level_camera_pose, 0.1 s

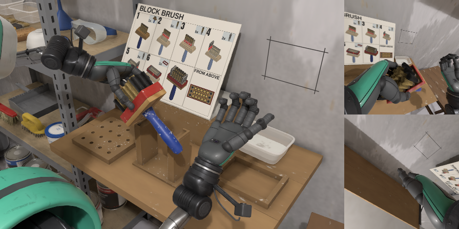R 123 326 577, 5 -100 7, 63 9 77, 0, tips 64 96 79, 23 80 105, 5 84 111, -13 78 106, -32 69 91. L -81 409 735, 60 64 -48, -62 0 -78, 55, tips 15 -11 124, 21 -81 125, 4 -81 125, -12 -81 122, -28 -77 109. Base. Camera 692, -1 53 85, 100 1 0
R531581394505400507563509577000t500500500i500500500m500500500r500500500l500500500 L480602434560564452438500422055t500500500i500500500m500500500r500500500l500500500 B500500500

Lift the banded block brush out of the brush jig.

R531581394506400507563509577000t500500501 L480600434568550446438500422040t501482498i500510499m500506499r500503500
